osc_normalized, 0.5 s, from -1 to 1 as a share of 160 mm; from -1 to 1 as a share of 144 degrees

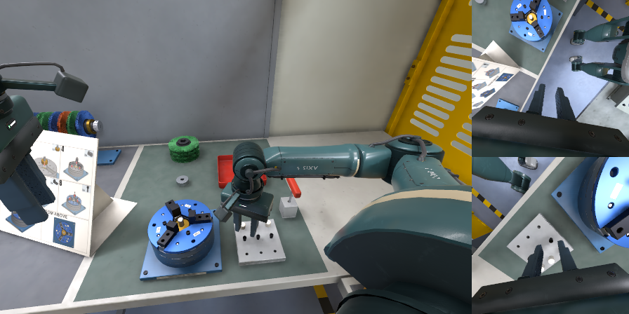R 360 -282 65, 0 0 -100, 87 49 0, 30. L 399 31 319, 0 0 -100, -96 27 0, 22. Base. Head -37 34. Camera 100 -53 521, 66 -50 -57, -60 -80 0

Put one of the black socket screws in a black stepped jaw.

[-0.002, 0.013, -0.084, -0.003, 0.002, 0.000, 0.64, 0.000, 0.000, 0.000, 0.000, 0.000, 0.000, 0.60, 0.000, 0.000, 0.000, 0.000, 0.000]
